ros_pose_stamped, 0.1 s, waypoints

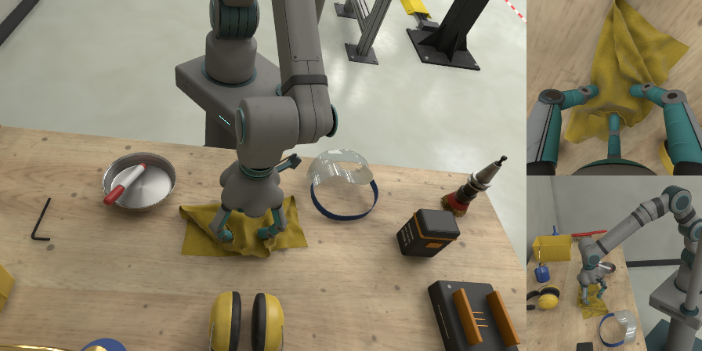R 366 438 20, 2 2 -100, 60 80 2, 65, tips 0 -42 179, 36 21 179, -37 21 179. Camera 666 662 654, -52 -36 -78, -70 70 15
pose: {position: {x: 0.3656, y: 0.4378, z: 0.0196}, orientation: {x: 0.315, y: 0.949, z: 0.011, w: 0.006}}
gripper: {position: 0.0647}
thumb: {thumb_x: 0.0000, thumb_y: -0.0421, thumb_z: 0.1786}
index: {index_x: 0.0362, index_y: 0.0206, index_z: 0.1786}
middle: {middle_x: -0.0369, middle_y: 0.0214, middle_z: 0.1789}

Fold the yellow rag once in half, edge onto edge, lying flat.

pose: {position: {x: 0.3652, y: 0.4373, z: 0.0178}, orientation: {x: 0.320, y: 0.948, z: 0.010, w: 0.001}}
gripper: {position: 0.0736}
thumb: {thumb_x: 0.0000, thumb_y: -0.0476, thumb_z: 0.1786}
index: {index_x: 0.0413, index_y: 0.0237, index_z: 0.1786}
middle: {middle_x: -0.0404, middle_y: 0.0234, middle_z: 0.1789}
